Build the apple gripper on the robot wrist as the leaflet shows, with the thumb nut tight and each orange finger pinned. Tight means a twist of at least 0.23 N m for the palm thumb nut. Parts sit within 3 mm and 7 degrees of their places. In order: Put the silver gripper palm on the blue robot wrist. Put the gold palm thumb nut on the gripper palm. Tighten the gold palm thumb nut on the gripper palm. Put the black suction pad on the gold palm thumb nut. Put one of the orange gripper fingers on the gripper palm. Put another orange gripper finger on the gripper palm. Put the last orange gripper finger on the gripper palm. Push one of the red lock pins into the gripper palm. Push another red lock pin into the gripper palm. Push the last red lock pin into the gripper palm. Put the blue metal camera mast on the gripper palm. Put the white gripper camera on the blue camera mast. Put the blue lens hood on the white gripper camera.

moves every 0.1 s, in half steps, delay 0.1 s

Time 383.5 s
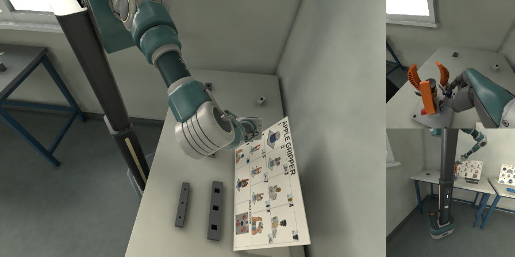C553 R520682389444583509516500599007t516531624i516561626m507545563r490543556l478542551e502590317

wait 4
Rt500506499i500494498
Rt500501500i500499500
R499498501499500501500t500499500i500501500
Rt500499500i500501500
Rt500498500i500502500
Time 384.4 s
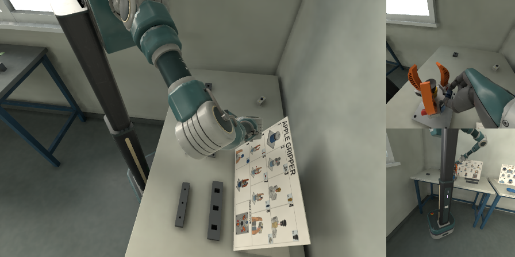C553 R519682389444582508516501599009t515529625i515562626m507545563r490543556l478542551e502590317

R500496500t500498500i500502500
R507476501t500494500i500508500m500500502r500499502l500499501
R517454508500502500500t500489500i500512500m500497504r500500504l501498505
R539452532500506497500t500485500i500516500m500499507r500499504l500499503
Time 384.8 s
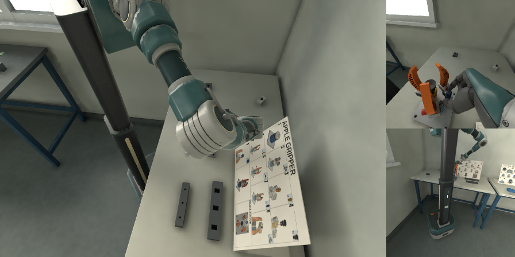C553 R521678389444582508516501599016t515525625i515568626m507545564r490542557l478542552e504586316

R559460558497512495500t500483499i500516499m500500506r500497504l501498504
R571470571497516495500t500482499i500517499m500500506r500498504l501498503
R573480571497516495500t500487500i500513500m500500505r500499505
R574486574498516493500t500493500l500500503
